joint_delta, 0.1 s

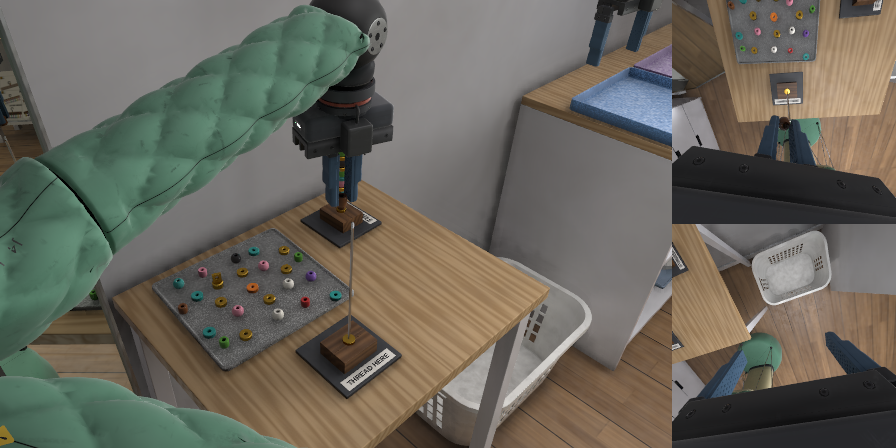R joints -9 122 27 113 -55 90 -146, 594 -441 363, 0 0 -100, 0 -100 0, 110. L joints 115 48 -88 121 115 -99 64, 588 152 306, 0 1 -100, -20 -98 -1, 15. Torso joints 484. Base. Camera 106 528 712, 64 -49 -60, -60 -80 1

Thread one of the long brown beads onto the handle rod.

R500500500500500499500500 L498497503512505507510498 B500500500
